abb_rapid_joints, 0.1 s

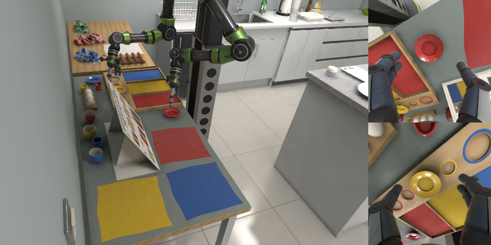R joints -16 -5 99 31 -68 128, 449 -60 901, 0 0 -100, -45 -89 0, 113, tips 0 -66 146, 12 64 147, -12 64 147. L joints -39 -53 130 -39 -89 -71, 150 254 917, 0 0 -100, 43 90 0, 113, tips 0 65 146, 12 -64 147, -12 -64 147. Torso joints 769. Base. Camera 504 1455 1685, -27 -76 -60, -96 28 8
T_ROB_R: MoveAbsJ [-16.0,-4.8,99.4,30.8,-68.0,127.8], vmax, fine, tool0;
T_ROB_R: g_MoveTo 113.3;
T_ROB_R: Set_thumb [0.0,-66.0,145.6];
T_ROB_R: Set_index [11.5,64.5,146.8];
T_ROB_R: Set_middle [-11.5,64.3,146.8];
T_ROB_L: MoveAbsJ [-39.0,-52.5,129.7,-38.8,-88.7,-71.4], vmax, fine, tool0;
T_ROB_L: g_MoveTo 112.7;
T_ROB_L: Set_thumb [0.0,65.4,145.8];
T_ROB_L: Set_index [11.5,-64.4,146.6];
T_ROB_L: Set_middle [-11.5,-64.4,146.6];
Set_torso [769.4];
Set_base [0.0,0.0,0.0];

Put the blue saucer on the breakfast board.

T_ROB_R: MoveAbsJ [-7.0,-0.8,95.7,33.0,-71.8,122.3], vmax, fine, tool0;
T_ROB_R: g_MoveTo 113.7;
T_ROB_R: Set_thumb [0.0,-66.1,145.6];
T_ROB_R: Set_index [11.5,64.8,146.7];
T_ROB_R: Set_middle [-11.5,64.7,146.7];
T_ROB_L: g_MoveTo 112.5;
T_ROB_L: Set_thumb [0.0,65.7,145.7];
T_ROB_L: Set_index [11.5,-64.5,146.5];
T_ROB_L: Set_middle [-11.5,-64.5,146.5];
Set_base [0.1,0.0,0.0];
